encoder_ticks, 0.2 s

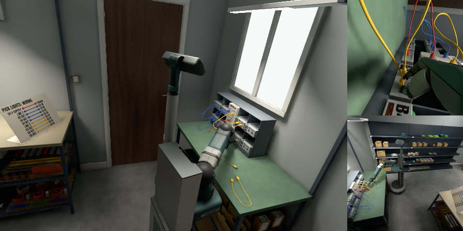R joints -34 66 64 -20 -59, 761 445 74, 82 -7 -56, 21 96 19, 2, tips 11 33 123, 17 56 125, 7 45 63. Torso joints 637. Base. Camera -455 -565 918, 44 80 -41, 89 -44 10
1663,2803,2774,1817,1380,2,11,33,123,17,56,125,7,45,63,637,0,0,2048

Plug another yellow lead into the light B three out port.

1661,2798,2783,1811,1380,0,20,70,105,23,21,105,7,45,63,637,0,0,2047
